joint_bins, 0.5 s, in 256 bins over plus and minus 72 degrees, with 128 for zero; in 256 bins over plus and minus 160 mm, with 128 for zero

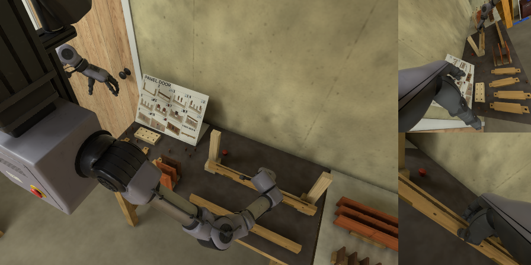R joints 5 45 60 -114 39 148, 489 -532 107, 2 -2 -100, 100 -1 2, 16, tips 15 31 124, 22 62 126, 5 62 125, -12 43 56, -28 40 51. L joints 22 41 107 -107 96 143, 440 260 374, 0 1 -100, -50 87 1, 96, tips 15 12 123, 26 -105 124, 5 -106 125, -16 -106 122, -40 -102 103. Torso joints 730. Base. Camera -193 -538 1141, 60 29 -74, 45 -89 2

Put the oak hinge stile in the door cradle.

145 119 113 121 132 118 3 128 128 128 128 128 128 128 128 128 128 128 128 128 128 128 128 128 128 128 128 128 255 128 128 128 128 128 128 128 128 128 128 128 128 128 128 128 128 128 128 128
